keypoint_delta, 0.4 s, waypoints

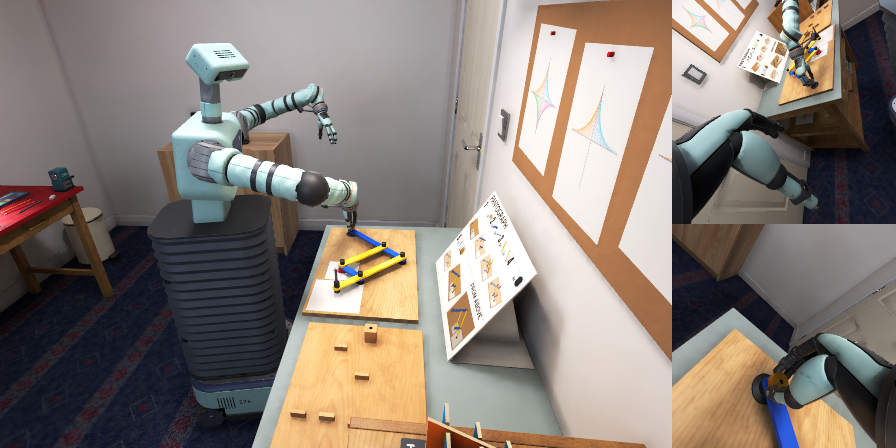R 22 683 1284, 0 100 0, 27 0 96, 16, tips 13 24 104, 17 52 105, 3 54 105. L -63 462 1674, 0 100 0, -57 0 82, 81, tips 13 10 103, 18 -89 104, 3 -90 105. Base. Camera 734, -2 46 89, 100 5 0

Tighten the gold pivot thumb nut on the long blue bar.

R502500500499499517503499484t500516495i499491497m500496498 L500500499501500501501499501 B500500500
